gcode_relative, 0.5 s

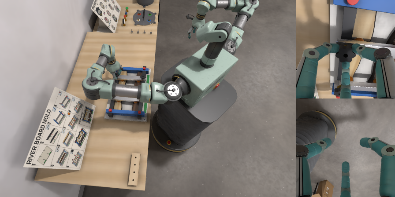R 334 -354 170, 0 0 -100, -29 -96 0, 64, tips 0 -40 147, 35 20 147, -35 20 146. L 477 297 100, 0 0 -100, -14 -99 0, 28, tips 0 22 146, 19 -11 146, -19 -11 146. Base. Camera -154 519 1002, 34 -27 -90, -65 -76 -1

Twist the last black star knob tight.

T1 G91 G1 X0.0 Y0.0 Z0.0 A0.0 B0.0 C0.0 S63.9
T2 G91 G1 X0.1 Y0.2 Z-0.3 A0.3 B-0.2 C-46.4 S12.9
